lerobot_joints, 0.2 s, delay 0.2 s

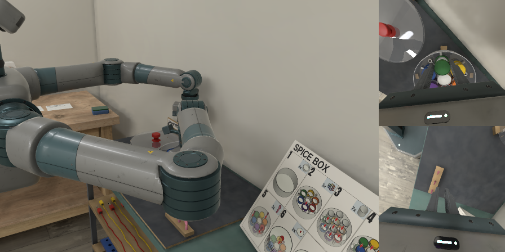R joints 91 64 -88 126 -88 92 -39, 480 -326 92, 1 0 -100, 98 20 1, 18. L joints 91 14 -91 71 -89 90 -71, 708 49 77, 0 1 -100, 79 -62 -1, 53. Torso joints 668. Base. Camera 4 -1057 646, 50 79 -35, 85 -53 2
{"right_j1.pos": 91.3, "right_j2.pos": 63.6, "right_j3.pos": -88.2, "right_j4.pos": 126.3, "right_j5.pos": -88.4, "right_j6.pos": 91.8, "right_j7.pos": -38.9, "right_grip.pos": 14, "left_j1.pos": 90.8, "left_j2.pos": 14.3, "left_j3.pos": -90.7, "left_j4.pos": 71.4, "left_j5.pos": -89.3, "left_j6.pos": 90.0, "left_j7.pos": -71.1, "left_grip.pos": 41, "t1.pos": 668.5, "forward.pos": 0.0, "left.pos": 0.0, "turn_left.pos": 0.0}

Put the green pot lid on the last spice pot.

{"right_j1.pos": 89.4, "right_j2.pos": 70.9, "right_j3.pos": -88.3, "right_j4.pos": 129.6, "right_j5.pos": -89.7, "right_j6.pos": 91.1, "right_j7.pos": -31.1, "right_grip.pos": 14, "left_j1.pos": 90.5, "left_j2.pos": 14.3, "left_j3.pos": -90.8, "left_j4.pos": 71.0, "left_j5.pos": -89.6, "left_j6.pos": 89.6, "left_j7.pos": -71.4, "left_grip.pos": 33, "t1.pos": 668.5, "forward.pos": 0.1, "left.pos": 0.0, "turn_left.pos": 0.0}
